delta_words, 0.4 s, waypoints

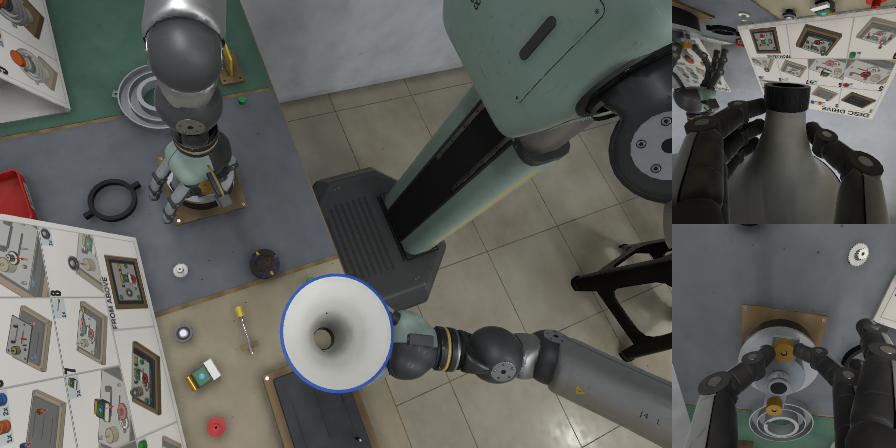R -85 679 308, 0 100 0, -83 0 -56, 16, tips 0 -18 145, 23 78 145, 0 16 147, -23 78 145. L 109 592 58, -99 12 10, -10 -4 -99, 38, tips 0 29 145, 23 -25 146, 0 -26 146, -23 -32 146. Base. Camera 766, 19 92 35, 98 -20 0

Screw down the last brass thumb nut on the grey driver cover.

R right 1 up 1 ccw 17 open 4t500497500i500500500m500503499r500500500 L right 0 close 15t500491498i500504499m500506499r500506499 B500500500
